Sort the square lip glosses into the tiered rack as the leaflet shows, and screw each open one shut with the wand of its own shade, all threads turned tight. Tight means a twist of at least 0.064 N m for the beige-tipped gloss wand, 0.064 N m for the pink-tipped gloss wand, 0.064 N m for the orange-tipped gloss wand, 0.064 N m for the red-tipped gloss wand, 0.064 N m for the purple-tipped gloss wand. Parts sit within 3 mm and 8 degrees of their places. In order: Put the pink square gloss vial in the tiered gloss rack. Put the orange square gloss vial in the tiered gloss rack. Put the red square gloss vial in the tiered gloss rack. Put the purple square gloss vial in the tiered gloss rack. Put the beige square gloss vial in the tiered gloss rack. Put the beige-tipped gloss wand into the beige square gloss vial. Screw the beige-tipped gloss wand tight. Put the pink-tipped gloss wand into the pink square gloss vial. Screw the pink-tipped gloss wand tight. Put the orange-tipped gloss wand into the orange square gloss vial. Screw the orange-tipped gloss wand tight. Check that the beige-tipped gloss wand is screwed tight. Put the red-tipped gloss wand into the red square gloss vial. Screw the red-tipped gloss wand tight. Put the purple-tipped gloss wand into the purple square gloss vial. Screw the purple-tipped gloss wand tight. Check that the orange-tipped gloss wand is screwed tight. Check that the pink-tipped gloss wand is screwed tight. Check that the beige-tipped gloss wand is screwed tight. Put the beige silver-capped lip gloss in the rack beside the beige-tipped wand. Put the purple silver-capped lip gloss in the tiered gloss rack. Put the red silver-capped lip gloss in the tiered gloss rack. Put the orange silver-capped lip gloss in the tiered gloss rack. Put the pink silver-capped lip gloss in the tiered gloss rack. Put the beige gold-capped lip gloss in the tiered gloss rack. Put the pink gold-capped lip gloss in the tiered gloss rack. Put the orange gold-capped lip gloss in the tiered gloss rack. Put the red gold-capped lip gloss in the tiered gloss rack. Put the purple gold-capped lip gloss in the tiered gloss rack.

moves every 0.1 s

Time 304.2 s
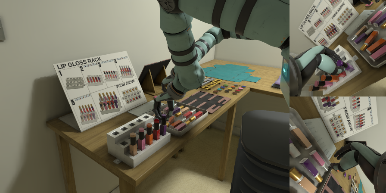C521 R531593493522594526424500565021t513522605i518556606m504557605e593517506 L517590426500600499575499434013t512476604i518448605m503454605e516489366

L501499497501544499500t501486496i499509497m500501498e485502471
Re499498498 L501498498500544500500i499509497
L501498498500544499500i499510497m501502499
L501497498500544499500
L501501497500544499500
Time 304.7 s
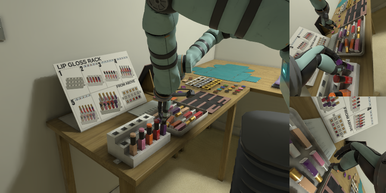C521 R531593493522594526424500565021t513522605i518556606m504557605e593517506 L517590425500600499501499400010t512473604i518448605m504454604e511489356

L500499498500544499500
L499499497500544499500
L500499498500544499500
L500499498500544499500
L500498498500544500500
